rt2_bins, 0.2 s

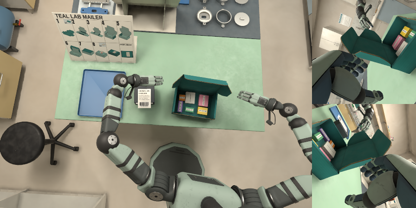R 566 -169 1035, 33 36 -87, 10 91 41, 52, tips 13 7 104, 17 72 105, 4 71 105, -10 72 102. L 564 309 1040, 34 -38 -86, -8 90 -43, 52, tips 13 -7 105, 18 -72 106, 3 -71 105, -11 -72 102. Base. Camera 284 270 1964, 18 2 -98, 18 -98 1

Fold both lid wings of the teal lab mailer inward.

0 147 134 136 139 180 106 89 128 128 128 128 128 128 128 128 128 128 128 128 149 125 135 117 183 149 89 128 128 128 128 128 128 128 128 128 128 128 128 128 128 128
